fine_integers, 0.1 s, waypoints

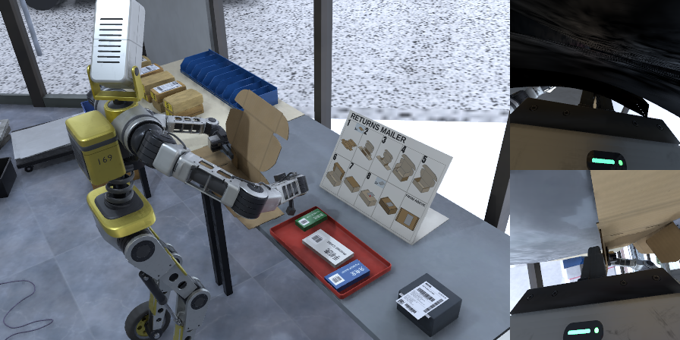R 454 -179 844, 7 83 -56, -100 8 0, 0. L 455 96 846, -8 -98 -16, 100 -8 -3, 7. Base. Camera -350 -1436 1948, 42 71 -57, 83 -55 -7
45444,-17884,84385,-15497,16826,8277,0,45515,9561,84568,13719,13096,-12093,653,0,0,0

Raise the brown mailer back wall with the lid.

44173,-17664,84338,-15675,16818,8127,1400,45441,9477,84549,13792,13111,-12106,642,1,-1,3
